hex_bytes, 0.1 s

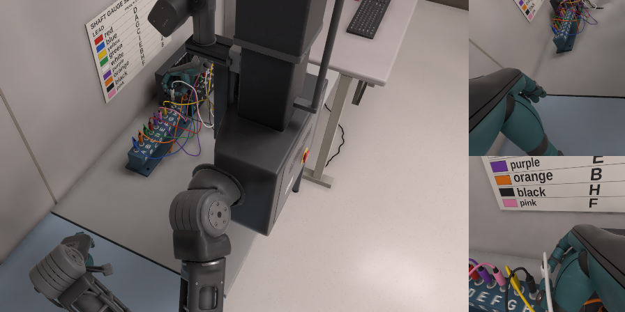R -188 1011 1146, -28 77 -57, -90 -1 43, 2, tips 18 34 106, 19 57 108, 6 45 62, -10 44 55. L -304 920 446, 0 100 0, 24 0 -97, 96, tips 15 12 123, 21 -106 124, 4 -106 125, -13 -107 122. Base. Camera 1148, 3 76 65, 100 -3 0

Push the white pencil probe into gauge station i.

7F680080C800800800FFF800800800800800800800800800800800800800800800800800800000800800800800800800800800800800800800800800800
